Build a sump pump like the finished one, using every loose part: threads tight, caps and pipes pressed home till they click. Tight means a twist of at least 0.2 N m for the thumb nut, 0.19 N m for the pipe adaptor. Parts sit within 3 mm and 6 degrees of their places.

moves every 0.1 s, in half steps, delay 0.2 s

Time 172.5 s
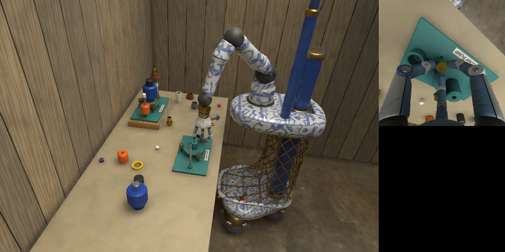C535 R524741565501600500502500400031t500477646i520511647m480511646e554605583

R501500502500386500500
R501500502500386500500
R500504500500386500500e482508528
R500508500499388498500
R500508500499388498500
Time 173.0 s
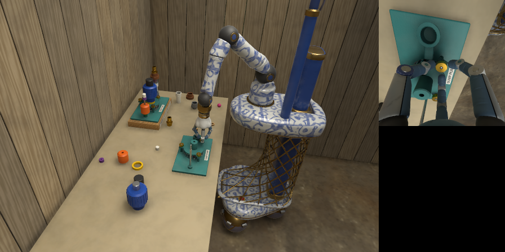C535 R524741565501600501585500447031t500477646i520511647m480511646e549606592

R500508500500394500500
R501504502498434501500
hold
R501500502500498500500
hold
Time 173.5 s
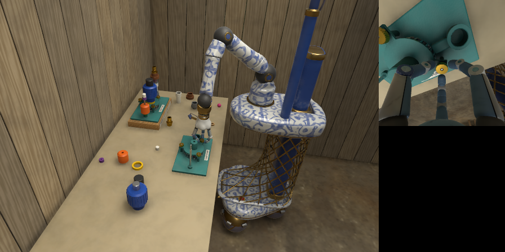C535 R524743566500600501592499538031t500477646i520511647m480511646e544609600

Rt500502500i497499500m502499500
Rt500504500i495498500m504498500
Rt500505500
Rt500505500i496498499m504498500
Rt500503499i495497498m503498499
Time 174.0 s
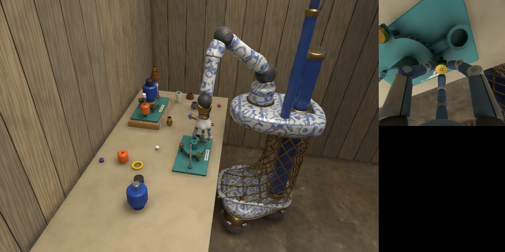C535 R524743566500600501592499538025t500479646i517510647m482510646e544609600

Rt500508495i488493493m510494494
R500500500500508500500t500514493i482489489m517490490
R500500500500550500500
R500498500500592500500t500514493i482489489m516490490e518488465
R500498500500612500500m516489490
R500498500500616500500
